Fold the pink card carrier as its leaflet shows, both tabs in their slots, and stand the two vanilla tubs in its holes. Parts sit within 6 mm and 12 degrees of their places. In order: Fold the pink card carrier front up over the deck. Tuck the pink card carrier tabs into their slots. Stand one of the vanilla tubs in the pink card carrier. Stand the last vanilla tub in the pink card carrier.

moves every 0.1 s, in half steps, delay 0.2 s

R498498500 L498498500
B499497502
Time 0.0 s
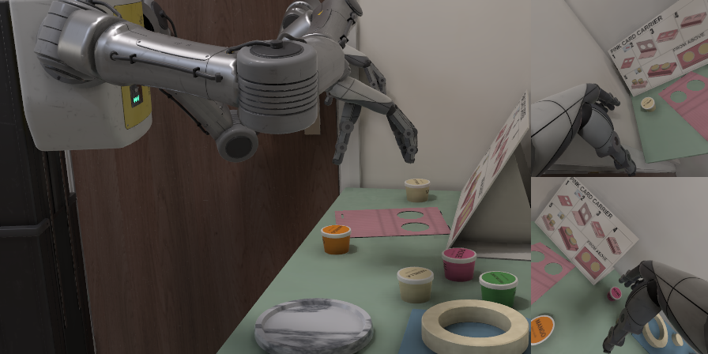C515 R542581576500600500600500496104t509490633i525612635m507613635r489613631e501536491 L548576699499600500400499506104t509510633i525388635m506387635r489387631e475597709

R498498498 B497487509
L496496496 B495475517
B493464525
B491454532
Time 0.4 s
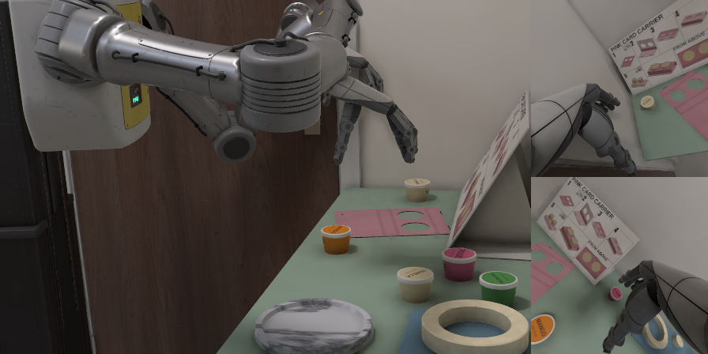C515 R542581576500600500600500498104t509490633i525612635m507613635r489613631e502536489 L545577699499600499400499504104t509510633i525388635m506387635r489387631e473597708

B490446537
B490441540
B489439542
B489440542
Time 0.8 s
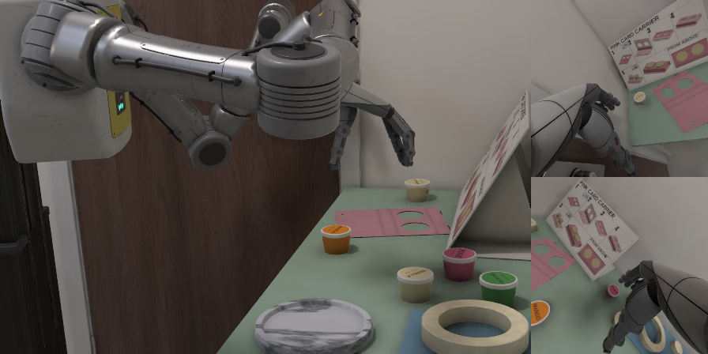C515 R539581567500600500600500508104t509490633i525612635m507613635r489613631e508536479 L530576690499600499400499494104t509510633i525388635m506387635r489387631e459597694

B490442541
B491447537
B491455531
B493464524
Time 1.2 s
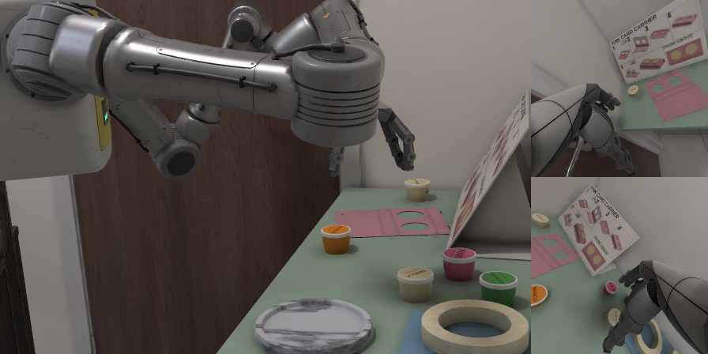C515 R538581559500600500598500520104t509490633i525612635m507613635r489613631e518536468 L513576679499600499402499481104t509510633i525388635m506387635r489387631e441597674

B495476517
B498488508
hold
hold
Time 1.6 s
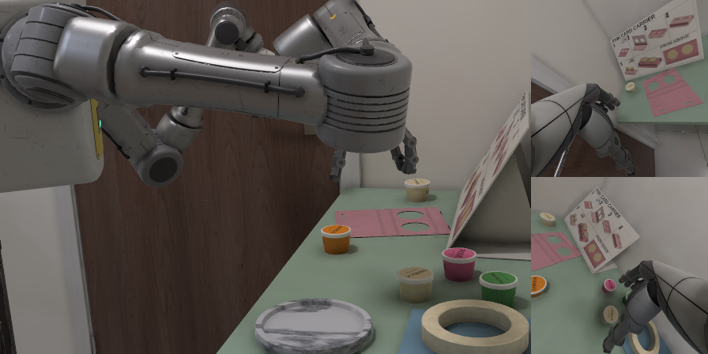C515 R538581553500600501596500527104t509490633i525612635m507613635r489613631e525536461 L505576672499600500403499475104t509510633i525388635m506387635r489387631e432597661

hold
hold
hold
hold
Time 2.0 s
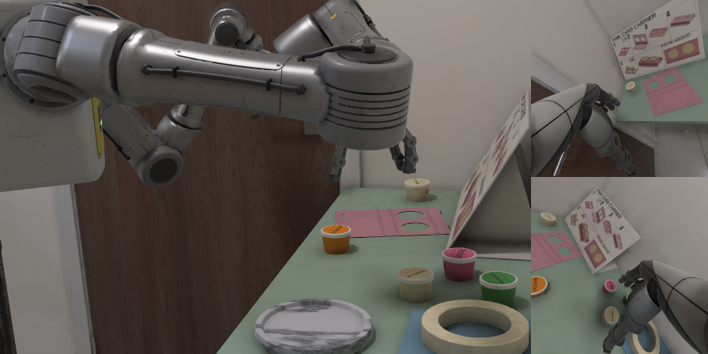C515 R538581554500600500596500527104t509490633i525612635m507613635r489613631e525536460 L505576673499600499403499475104t509510633i525388635m506387635r489387631e432597660

hold
hold
hold
hold
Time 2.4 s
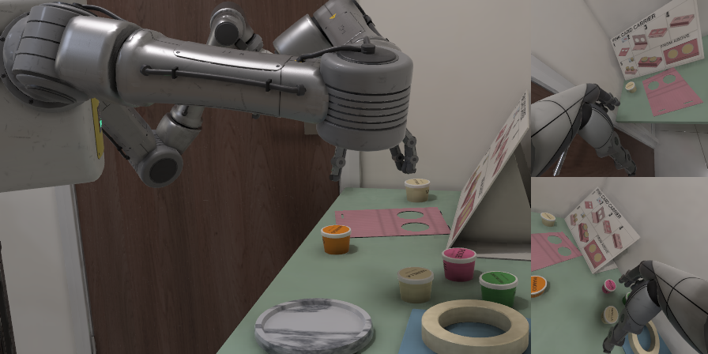C515 R538581554500600500596500527104t509490633i525612635m507613635r489613631e525536460 L505576672499600499403499475104t509510633i525388635m506387635r489387631e432597660

Rt501506502i500505498m500501500
Rt505531505i501513495m500513498r499505499
Rt511569499i502528484m499530493r497519493
Rt518595477i503533477m498541483r495527488
Rt517585463i503529476m498534482r494534479
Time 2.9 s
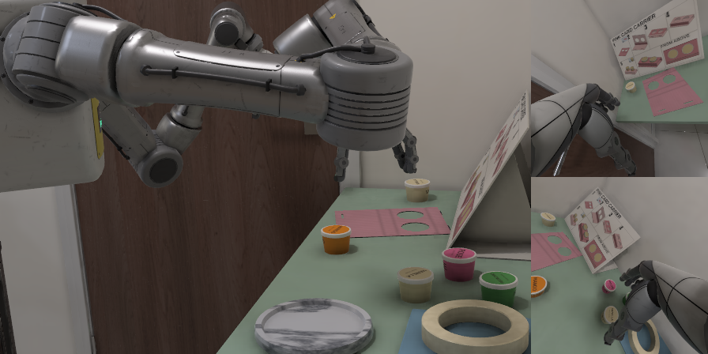C515 R538581554500600500596500527097t511507637i525621631m507620635r488616631e525536460 L505576672499600499403499475104t509510633i525388635m506387635r489387631e432597660

Rm499522483r496521485
Ri501506494m500511490
Ri501499501m500501498r499502497
Rt500498500i502490510m500469519r500485511
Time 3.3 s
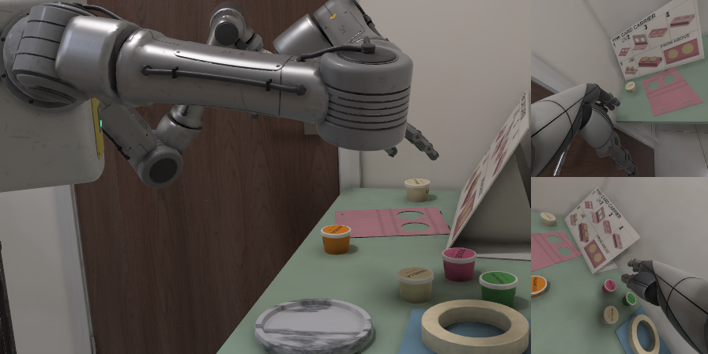C515 R538581554500600500596500527040t530601605i529654606m505662614r482651611e525536460 L505576673499600499403499475104t509510633i525388635m506387635r489387631e432597660

Rt498490502i502479518m500408516r503434520
Rt497484501i502476518m501386471r507395488
Rt497484500i501476515m501418440r507409443
Rt498490500i500484508m501468447
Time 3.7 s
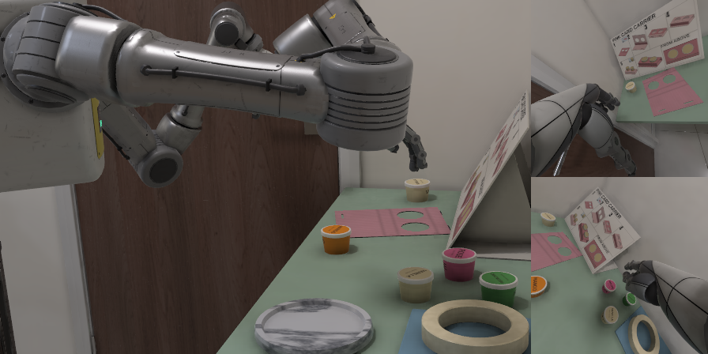C515 R538581554500600500596500527004t530600602i531640619m505600635r483610630e525536460 L505576673499600499403499475104t509510633i525388635m506387635r489387631e432597660

Rt499494502i500491504
Rt500498499m500500494
Rt500499500m500500497r500501494 Lt500499500i500501500m500501500r500501500
R495510515501498498500t500499501r500502495 L514506490499502502500t501496501i500504501m500504500r500504500e498492512
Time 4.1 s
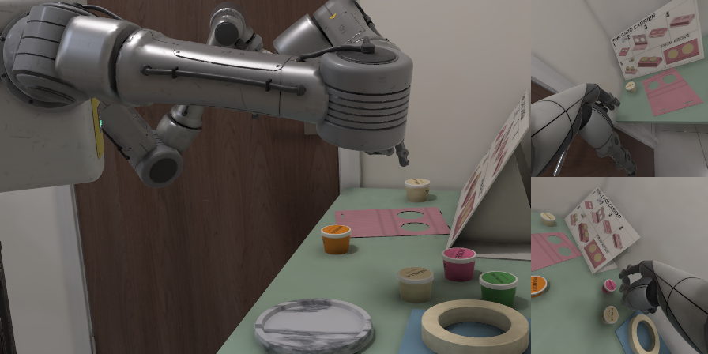C515 R538581554500600500596500527000t527586603i531620631m506542576r489539568e525536460 L505576673499600499403499475104t509510633i525388635m506387635r489387631e432597660

R490524539502498494500t500499501m500500497 L537518480500504506500t501493501i500507501m500508500r500508500e493478530
R484538560503496491500 L556530474499508508500t501491500i500509500m500510500r500510500e496466541
R482546572504496489500 L567536469499510508500t502490500i500510500m500511500r500511500e503456546
R480550578505496487500m501500497 L569538463499508508500t502490500i500510500m500511500r500511500e516456538
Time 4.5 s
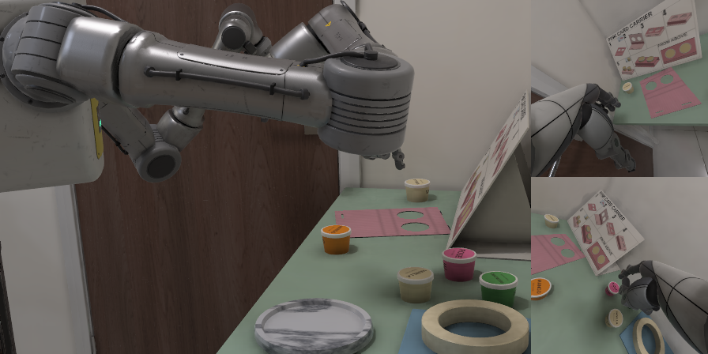C515 R537584560502600501596497528000t527585602i531619631m505543574r489541563e526538464 L511579670495600499403495477095t510504634i525394636m506393635r489393631e431595663

R478550579505496487500 L569538461499508508500t502490500i500510500m500511500r500511500e538472512
R478550579507494488500 L572538460497510508500t502490500i500510500m500511500r500511500
R478552577507494488500m500500497 L576538460497510508500t502489500i500510500m500511500r500510500
R478552577507496488500e493520578 L576536460499510508500t502490500i500510500m500511500r500511500
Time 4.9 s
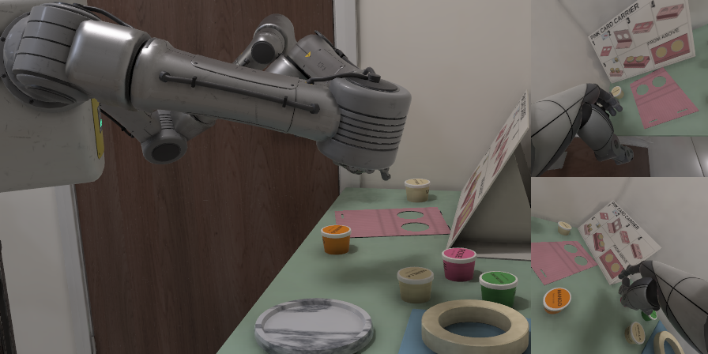C515 R533596577511599504594488531000t527585602i531619631m506544573r489541563e527547481 L526588662487599499402487484069t512492634i525407636m506407635r489407631e436586670

R479552580505496487500e499486589 L575538459499510508500t502490500i500511500m500511500r500511500
R481550580505494487500e499466597 L574538461499510508500t501491500i500511500m500511500r500511500
R482548579507494488500m500500498e493462600 L573538463499510508500t501491500i500506500m500505500r500505500
R482548579507494488500e485462605 L574536461499510508500t500498500i500506500m500504500r500504500
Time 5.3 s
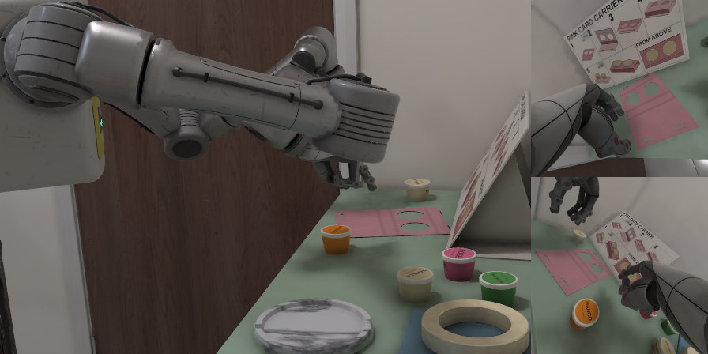C515 R530608595520598507592479534000t527585602i531619631m506544571r489541563e526550499 L543597654479598499403479491043t514479634i525420636m506421635r489420631e450584664

R483548577504494489500e474472607 L576538460499510508500t500497500m500502500r500502500
R485552571504496489500e466496592 L574536461501508509500t500499500m500501500
R487558565505496491500e460520579 L571534462502508507500t501488498i499507498m500504499
R490556550504498495500e462522563 L562528465501508504500t500499500i500500499m500501500
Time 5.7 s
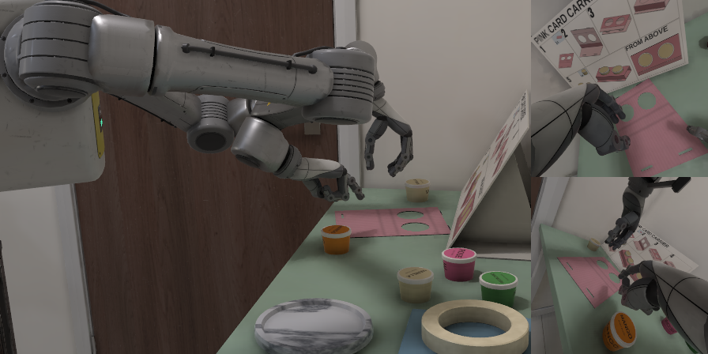C515 R527619613528595511588470537000t527585602i531619631m505544571r489541563e523542522 L559606646470595500405470499031t514474634i525427636m506427635r489426631e465578655

R497550533e469520544 L551522472501508504500t500500501
R498532516 L530514481t499504501i501496501
Lm500499500
R499500497 L499498496501500498500
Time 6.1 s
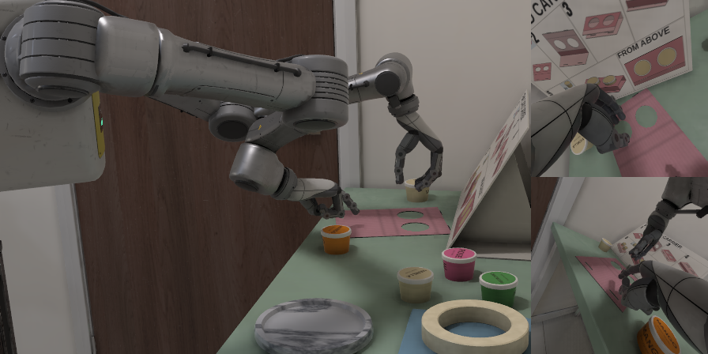C515 R526631624531594513587467537000t527585602i531619631m505544571r489541563e515546537 L572612640464593501407464504027t515471634i525428635m506428635r489426631e478570645

R499498497
R501498498501500498500
hold
R499498497
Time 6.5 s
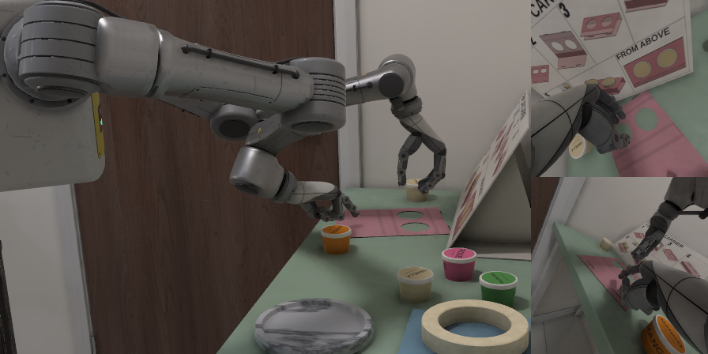C515 R526632624531594513586466537000t527585602i531619631m505544571r489541563e515547538 L572612640465594501406465504029t515472634i525427636m506427635r489426631e479569643

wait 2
R497496497 L495494496
hold
R497496497
hold
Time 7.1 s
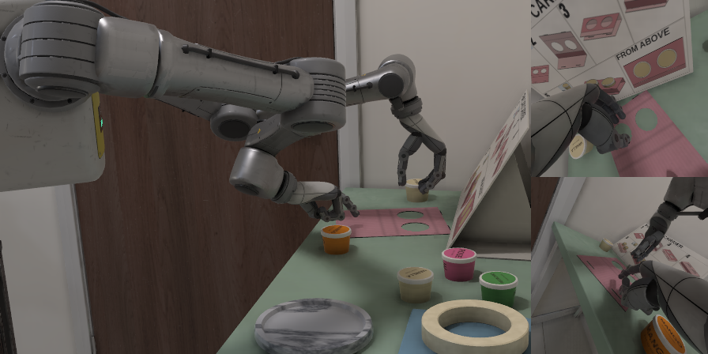C515 R526632624532594513586466537000t527585602i531619631m505544571r489541563e515547538 L572612639465594501406465504029t515472634i525427636m506427635r489426631e479570643

hold
R499516497e495500509 L496500499
R498532499e487504519 L496502501501500503500
R497530501e486510514 L496502505501500504500
R496520499e491512507 L497500503501500504500
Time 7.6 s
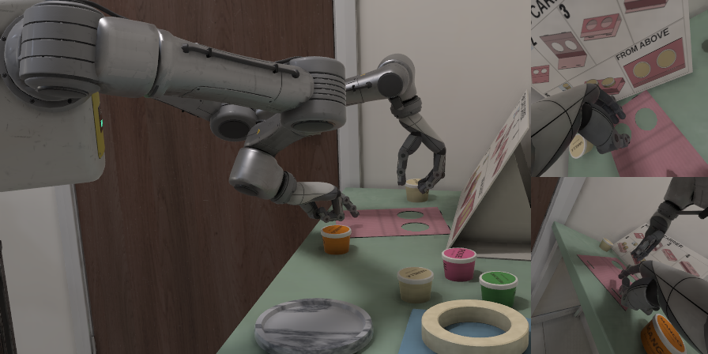C515 R526633623532594513586466537000t527585602i531619631m505544571r489541563e514547538 L572612639465594501406465504029t515472634i525427636m506427635r489426631e479570644

R483512500 L496502501501500504500
R468504505 L495502502
R456500510499498502500i500496502e487522506 L496502505501500504500
R449500511i500495502e485534501 L496502505
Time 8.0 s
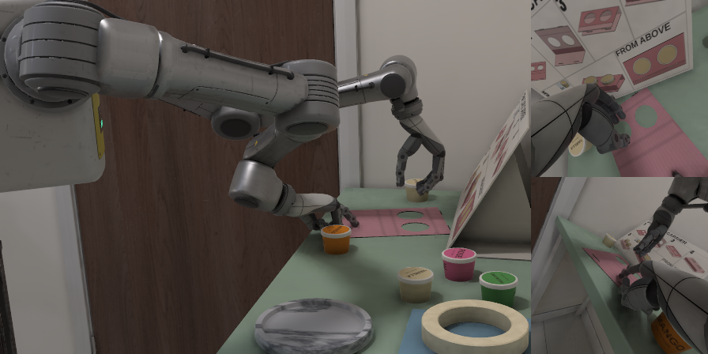C515 R525638624532594514586465537000t527585602i531622630m505544571r489541563e512549541 L571613641462592502408462504029t515472634i525427636m506427635r489426631e480569643

R447500511i500494502e482528508 L497500501499500502500
R449500511i500494502 L496500501499500502500
R454500511i500493503 L496500501501500503500
R458500510i500493503 L495500502501500504500
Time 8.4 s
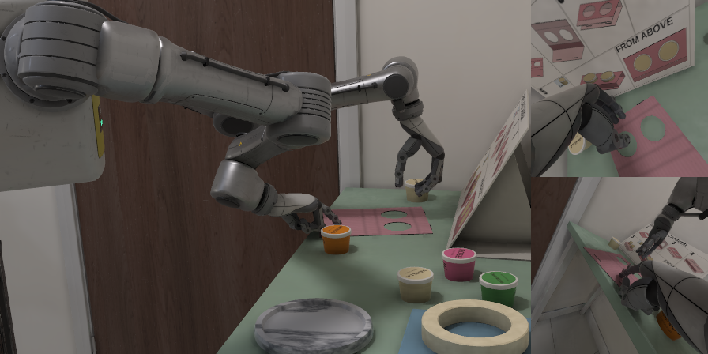C515 R515638627532594514586466537000t527585602i531622630m505544571r489541563e509554543 L571614642459591501409459504029t515472634i525427636m506427635r489426631e481567643

R475494504 L495502502
R490484498499500502500i500492503e504500495 L497502501501500503500
R495474496e509500488 L497500501501500503500
R491472497i500499500e506494494 L497500501501500503500
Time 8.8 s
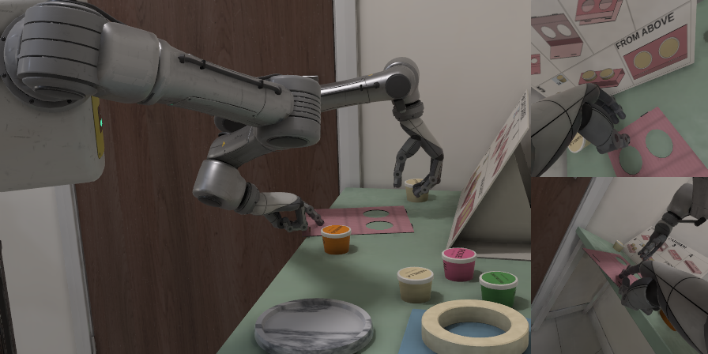C515 R507638629532594514586465537000t527585602i531620631m505544571r489541563e505554547 L570615643457590501410457504029t515472634i525427636m506427635r489426631e481567642

R473482499i500504498e495498507
R458494499e487508512
R464504500i500504499e484512513
R481508499
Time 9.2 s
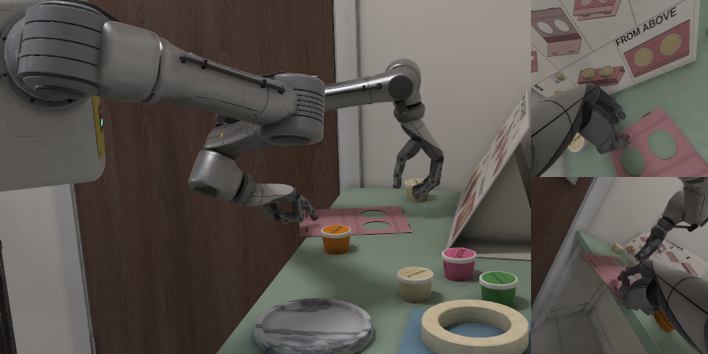C515 R504633629531594514586466537000t527585602i531615632m505544571r489541563e506554546 L570616644455589502411455504029t515472634i525427636m506427635r489426631e482566642

R494506498
hold
hold
hold
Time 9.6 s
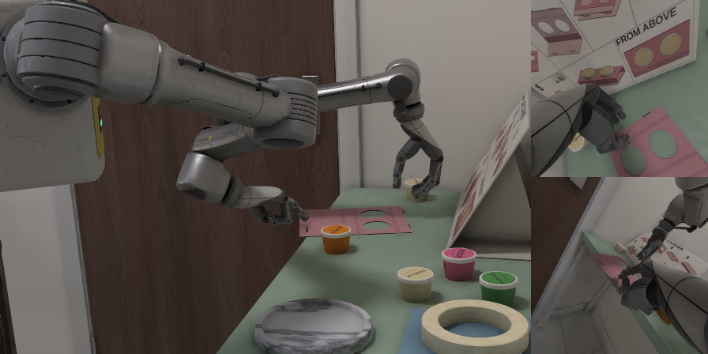C515 R499635629531594514586466537000t527585602i531619631m505544571r489541563e504555548 L570616644456590502411455504029t515472634i525427636m506427635r489426631e482566642

R495502496 L491514497
R492506493 L489530496
R494508494 L491536497
R499508497 L492534497
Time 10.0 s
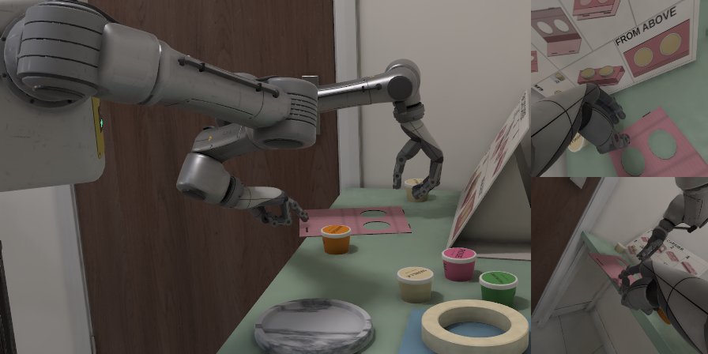C515 R499635629531594514586466537000t527585602i531619631m505544571r489541563e504556548 L570617644456590502411456504029t515472634i525427636m506427635r489426631e482567642

R500508500e496500505 L494530498
R498508499e495498507 L496524499
R499504497 L494514498498500499500
L491506497
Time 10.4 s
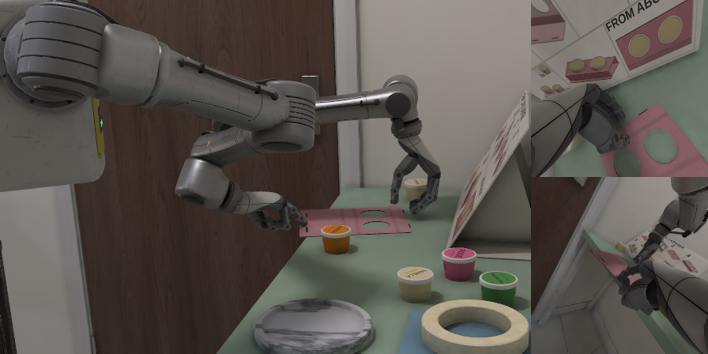C515 R499637629531594514586466537000t527585602i531619631m505544571r489541563e503557548 L569625643455589502411455504029t515472634i525427636m506427635r489426631e480570641

R499500497 L486500497
L479498499
L477498498
Ri500499500 L479500499501500498500
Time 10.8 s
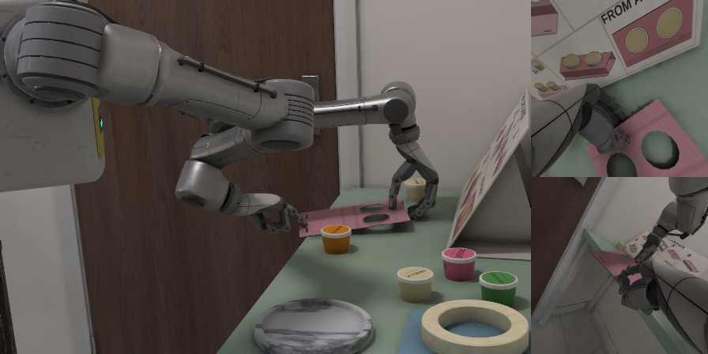C515 R499638629531594514586466537000t527585602i531620631m505544571r489541563e503556549 L567627643456590501411455504029t515472634i525427636m506427635r489426631e479572641

L484500498500500487500
L488500498500500477500
Ri500498500 L487500500498500471500
L490502498498500470500
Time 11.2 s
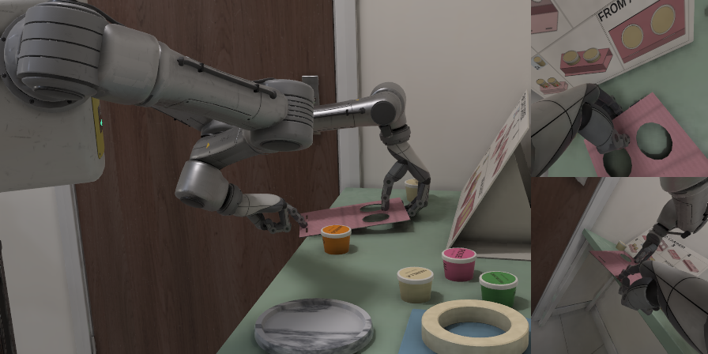C515 R499638629531594514586466537000t527585602i531620631m505544571r489541563e503556549 L563628644460591502409460504029t515472634i525427636m506427635r489426631e473577645

L490504498498500470500r500501500
Ri500497501 L490504498498500470500
L490506498498500470500i499501500r500502499
L492508499500500470500i499502499r500503499
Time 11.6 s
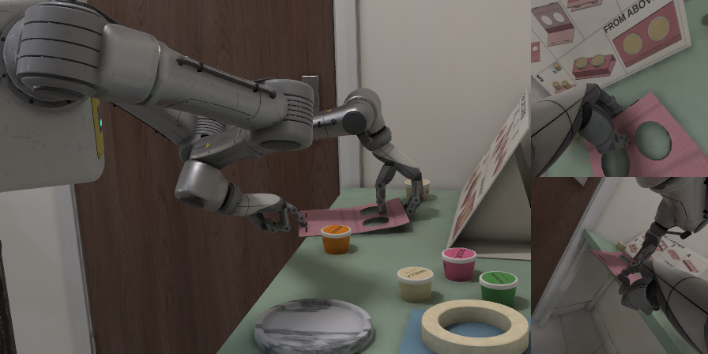C515 R498638629531594514586466537000t527585602i531620630m505544571r489541563e503556549 L562628644481598500402481505029t515472634i525426636m506427635r489425632e460587650

Ri499496502 L494508498501500481500i499503499
Li500503499
L499504497r500503499
Lr500503499
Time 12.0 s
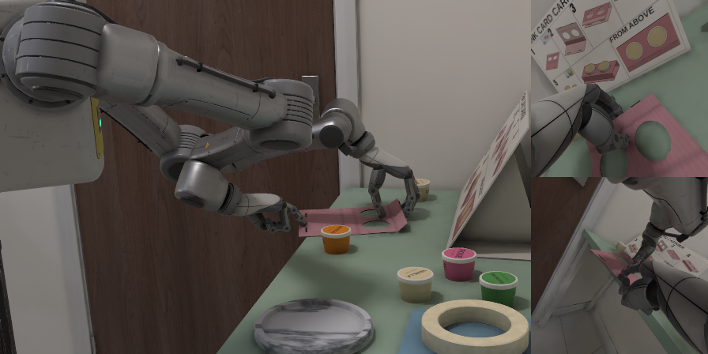C515 R498638629532594514586466537000t527585602i531620630m505544571r489541563e503556549 L561629644499600500400499505029t515471634i525426635m506427635r489425632e451594651

Ri499495502 Li500503500r500504499
Lt500499500i500501500m500502500r500502499
Lt501496500i500499500m500505500r500501499
hold
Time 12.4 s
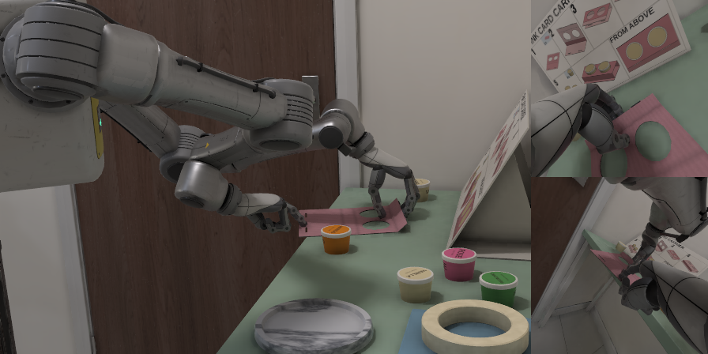C515 R498638629532594514586465537000t527585602i531620630m505544571r489541563e503556549 L562629644499600500400499505028t515471634i525427635m506427635r489426632e450594651

Ri499495502 L499500497m500500499
Lt501495500m500499499r500501500
L499502497
Lt501495500
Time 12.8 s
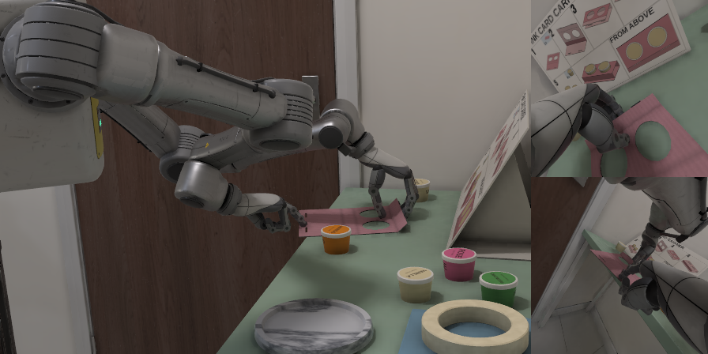C515 R498638629532594514586465537000t527585602i531619631m505544571r489541563e503556549 L561629644499600500400499505028t515471634i525425635m506429636r489425632e450594651

Lt501494500
Ri500494503 Lt501494500
L501500498t501493499
Lt501492499
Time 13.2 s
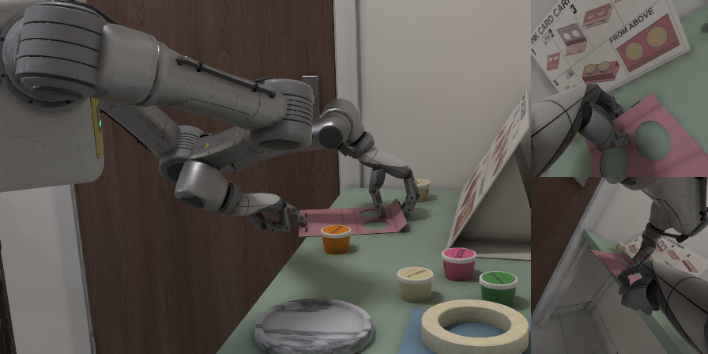C515 R498638629532594514586465537000t527585602i531619631m505544571r489541563e503556549 L561629644499600500400499505028t515470635i525425636m506427636r489424632e450594651

Ri500496501 Lt502491499
L498502499
Lt501492499
Ri499494502 Lt501492499
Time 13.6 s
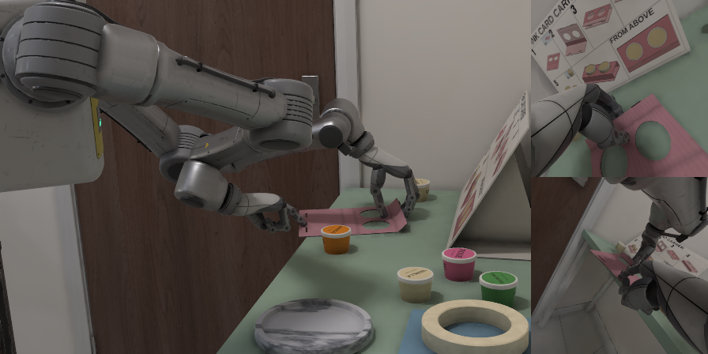C515 R498638629532594514586465537000t527585602i531619631m505544571r489541563e503556549 L561629644499600500400499505025t516467635i525425636m506427636r489424632e450594651

Lt501492499
Lt501493499
Lt501492499
Lt501493499
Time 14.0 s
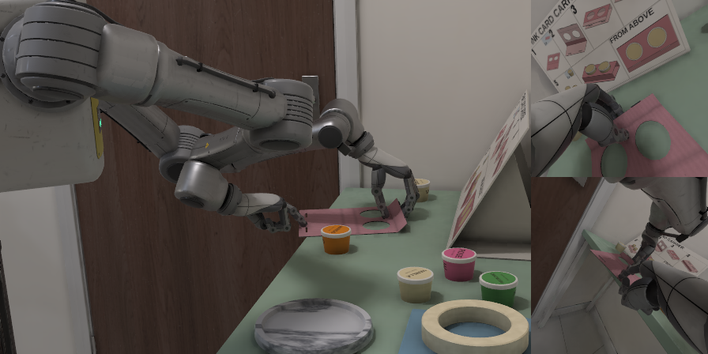C515 R499638629532594514586465537000t527585602i531619631m505544571r489541563e503556549 L561629644499600500400499505021t516463635i525425636m506426636r489424632e450594651

L501500498501498498500t501495499m500501500
Lt501492497i500504499m500503499r500503499
Ri499493502 Lt502486494i499508498m500504498r500504499
R499500497 Lt502481493i499510498m500506498
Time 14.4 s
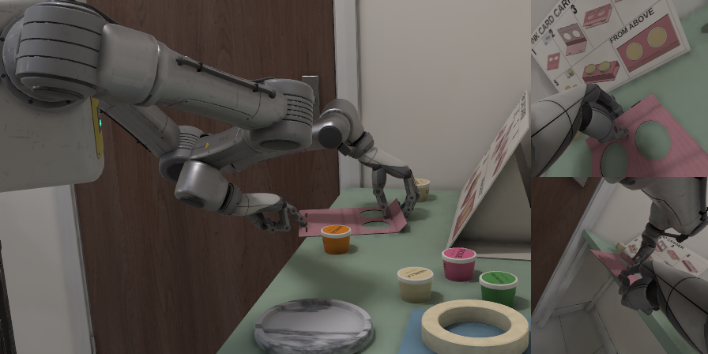C515 R499638629532594514586465537000t527585602i531619631m505544571r489541563e503556549 L561629644500600499400500504018t517460635i525425636m506426636r489424632e450594651

R499492497 Lt502483493r500504499
R501486496 L499500497501500498500t500492497r500503499
R499490496i499497501 Lt500492496r500503499e498488516
R499494497500498500500i500501500e502504494 Lt500492496e499478532
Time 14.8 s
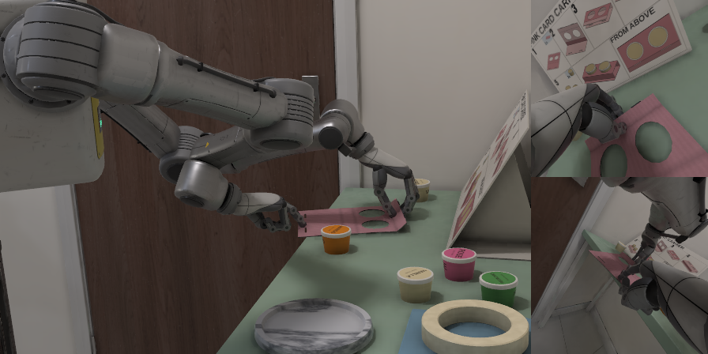C515 R499637629532594514586465537000t527585602i531616632m505544571r489541563e503556549 L562629644500600500400500504004t519450632i525430635m507430634r489427632e450594651

R498494499i501505499 L503496499t500491496e503478527
R503486499i501505498 L520498497499500496500t500492497e518488498
R511478498e510492491 L542498496498500493500t500492497e532492477
R532486495e517496483 L555500496499500491500t500492497
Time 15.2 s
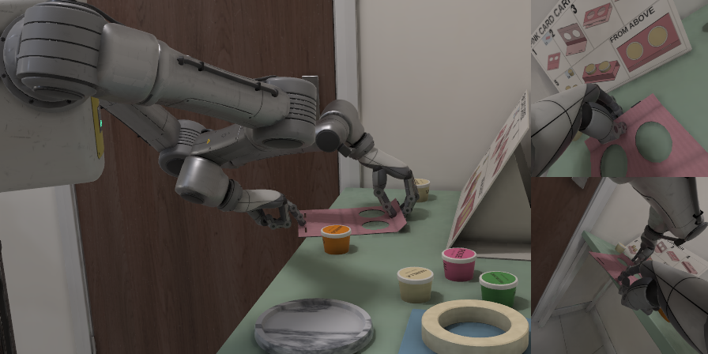C515 R499636629531594514586466538000t527585602i530615632m505544571r489541563e504555548 L562629644500600500400500504003t519450631i525430635m507430634r489428631e450591656

R551496493i500501500e521494478 L556500497502498490500t500492497i499506498
R563500495e522494476 L553500496501498492500t500492497
R567500497e519494477 L542498496501500492500t500492497
R555498496e515494482 L523498496t500492496
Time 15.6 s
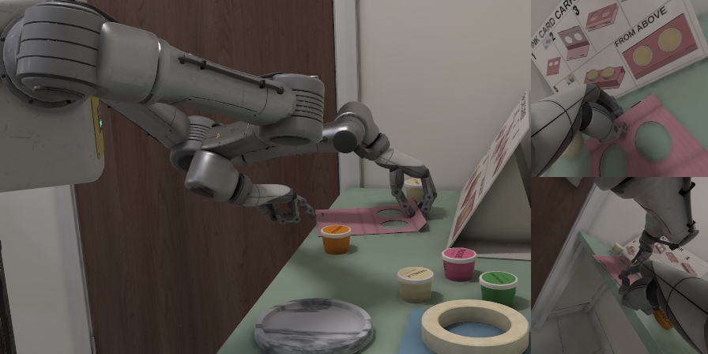C515 R505633628531594514586466538000t527585602i531618631m505544571r489541563e507554545 L573630643505600499400505504003t519450632i524430635m507431634r489428631e458589651

R540498495 Lt500492496
R518508498 Lt500492497
R505518498 Lt499492497
R499520497 Lt499492497
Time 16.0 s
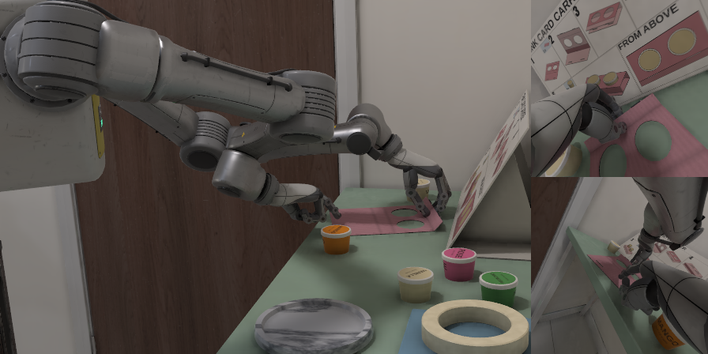C515 R518634628531594514586466538000t527585602i531619631m505544571r489541563e511552541 L579630643508600499400508504003t519449631i524430634m507431634r489428631e462586648

R499518497e493506508 Lt499492497
R501516498e492502510 Lt499492497
R501512498 L496500499501500496500t499492497
R503510499i500497501 L490502498500500483500t499493497m500503499
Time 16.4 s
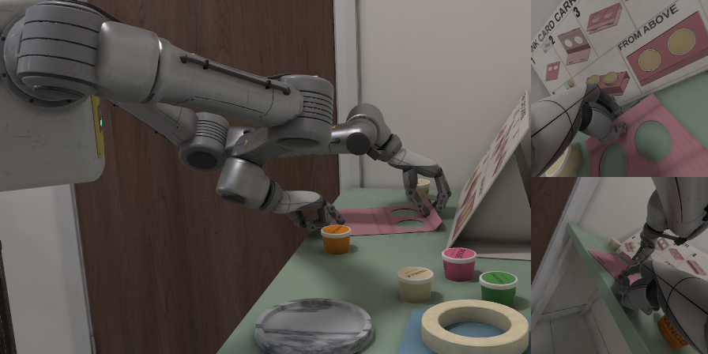C515 R519638628531594514586466538000t527585602i531620631m505544571r489541563e510554542 L579630643509600499400509504003t519449631i524430634m507431634r489428631e462587648

L484504498498500470500t499493497
Ri500495502 L478506501498500463500t499494498
Ri500495502 L478506501498500463500t498495498i500507499
R501506496i500494502 L479508499500500464500t498497498i500507498
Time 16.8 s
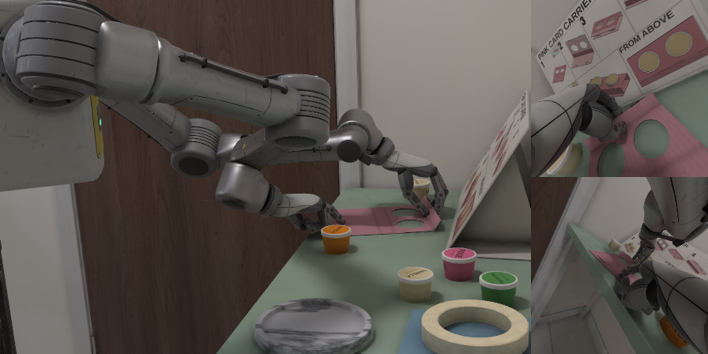C515 R519639628533593515585464538000t527585602i531622630m505544571r489541563e509554542 L578630643520598499402520504001t519447631i524430634m507431634r489428631e456591648

Ri500494503 L479508499499498468500t498497499i500508498m499505498
Ri500494503 Lt497498499r500502500
Ri500493503 L492504499500500494500t497498500
Lt497498499
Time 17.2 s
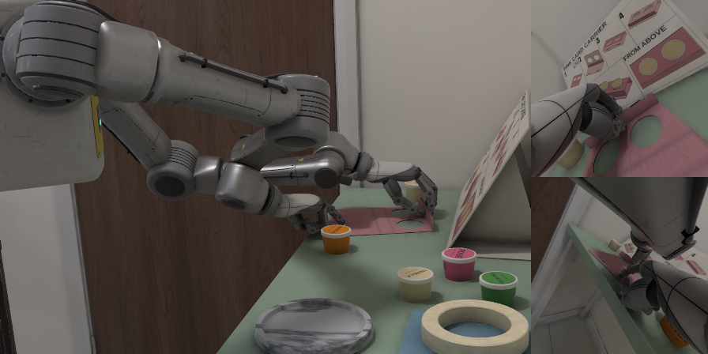C515 R519639628533593516585464538000t527585602i531621630m505544571r489541563e509554542 L575631643545589498411545503000t520445630i525430634m507430635r489428631e443602645

Lt497498499r500502500
R501508496i499492503 L496496499t497498499
R502508494496496505500 L496480499501498498500t497498499
R505508491496490505500 L494460500499496497500t497498499r500502499
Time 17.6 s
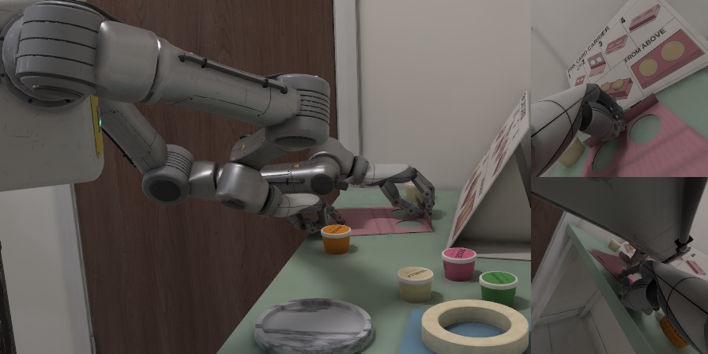C515 R519639628533593516585463538000t527585602i532620630m505544571r489541563e509554542 L575631643548588498412548503000t520445630i525431634m506431634r489430631e442603644

R506508489496488505500i499491503e514484492 L484446498t497497499
R508508490496488505500e512480496 L470438500t497497499
R505508491494488504500i499490503e511482493 L460440500501500498500t497496499r500501500
R503508491494490506500e509488493 L451446499500500494500t497496498
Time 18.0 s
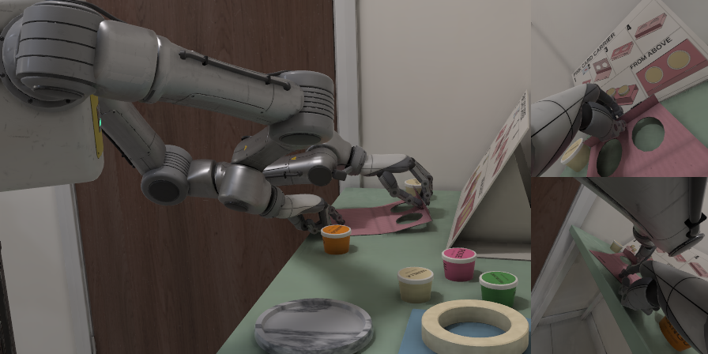C515 R519639627532593518582463543000t527585602i532621630m505544571r489541563e511552541 L573623643549587498413549501000t519446631i525432634m506432634r489431631e441603645

R503508492495494507500i499490504e506494494 L441456498500500489500t497495498
Ri498489504 L435464498501500485500t497495498r500501500
L432476499501500485500t497495498
Ri498488504 L428486499499500485500t497495498m501504499r500501500
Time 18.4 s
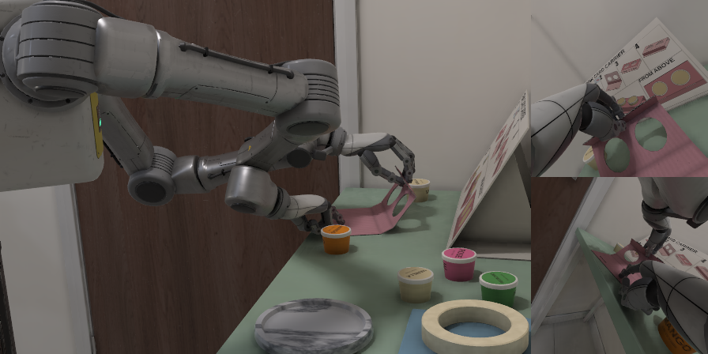C515 R520639626531593520579463549000t527585602i532621630m505544571r489541563e513549540 L563611643553585499415553501000t519447631i525432634m506432634r489431631e431605649

L426494499499500485500t496495497r500501500
Ri498488504 L428502499500500487500t496494497
Ri498487504 L435512498501502492500t497493497m500503499r500501500
L443518498499502496500t497493497r500501500
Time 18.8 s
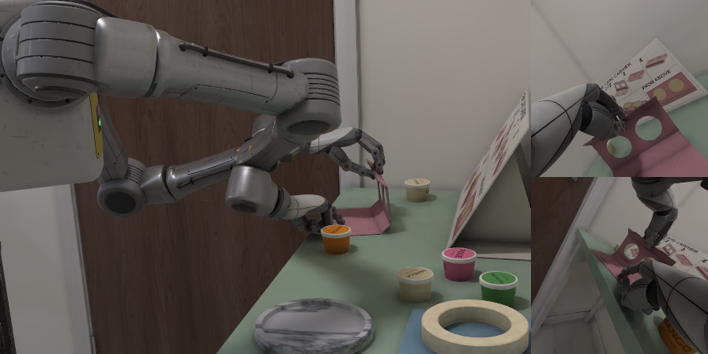C515 R520639626530593520579464549000t527585602i532620630m505544571r489541563e513548539 L548607644562578499422562501000t519448632i525432634m507432634r489432631e414610647

L456518499t497492497i499505499
Ri498487505 L468516499t497492496i499504499r500501500
L483510500t497492496r500502500
Ri498486505 Lt497492497
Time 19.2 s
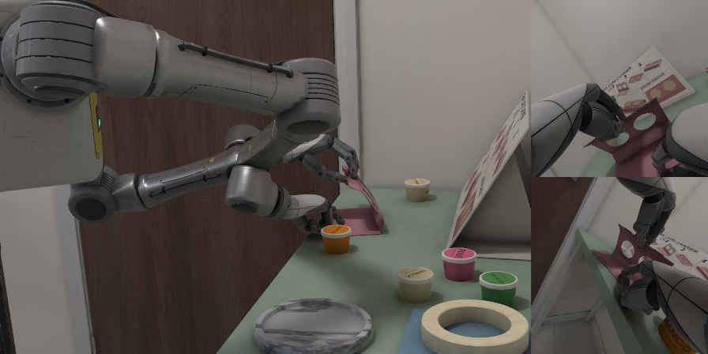C515 R520639626530593520579464549000t527585602i531620630m505544571r489541563e513548539 L535610644566575498425566502000t519449632i525433634m507432634r489433631e400612645

Ri498487504 Lt497492497
Ri497486504 L504500499t497491497
L518492498500500500500t497491497
L530488498499500497500t497491496r500502499
